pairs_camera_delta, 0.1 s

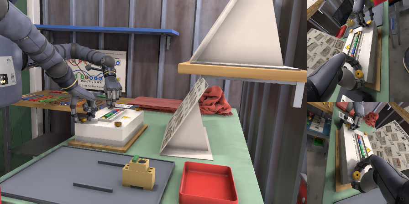R -269 60 1010, -5 98 19, 72 -10 68, 34, tips 15 23 124, 24 71 126, 6 71 125, -10 41 65, -22 39 58. L -211 13 1271, -6 98 19, -40 -20 89, 34, tips 15 -22 125, 24 -71 125, 6 -71 125, -10 -40 65, -21 -39 58. Base. Camera 1192, 5 -98 -19

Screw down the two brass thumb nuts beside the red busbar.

R: position x=+1 y=+0 z=+0 rotation rx=+0.6 ry=-10.4 rz=-1.5 thumb thumb_x=+0 thumb_y=+0 thumb_z=+0 index index_x=+0 index_y=+1 index_z=+0 middle middle_x=+0 middle_y=+0 middle_z=+0 ring ring_x=+0 ring_y=+0 ring_z=+1 little little_x=+0 little_y=+0 little_z=+1 | L: position x=+1 y=+0 z=+0 rotation rx=+0.6 ry=-10.3 rz=-2.0 grip=+1 thumb thumb_x=+0 thumb_y=+0 thumb_z=+0 index index_x=+0 index_y=+0 index_z=+0 middle middle_x=+0 middle_y=+0 middle_z=+0 ring ring_x=+0 ring_y=+0 ring_z=+0 little little_x=+0 little_y=+0 little_z=+0 | base forward=+0 left=+0 turn_left=+0.0
